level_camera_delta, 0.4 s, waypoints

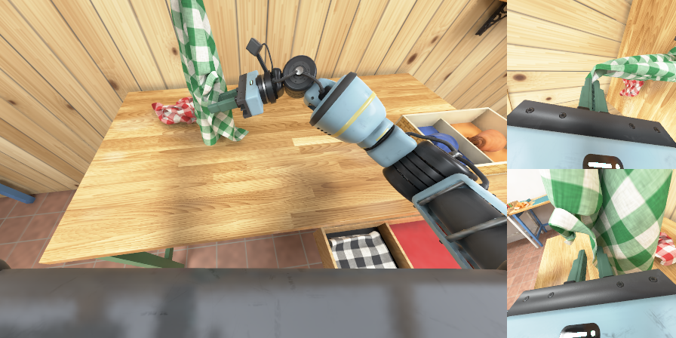R -98 256 376, -95 31 1, 1 0 100, 19. L -151 -45 410, 0 50 87, 0 87 -50, 2. Base. Head 0 55. Camera 1248, 0 82 57, 100 0 0

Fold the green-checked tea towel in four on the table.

R499500503500500500489 L500500500500500500498 B500500500
